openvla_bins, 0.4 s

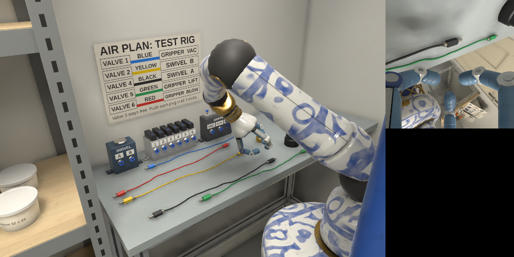R 240 65 919, 69 69 24, 73 -64 -25, 30, tips 0 -24 133, 20 12 133, -20 12 133. Base. Camera 532, -5 -91 -41

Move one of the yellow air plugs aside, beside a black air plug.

69 104 153 219 145 167 55 128 128 128 128 128 128 128 128 128 128 128 128
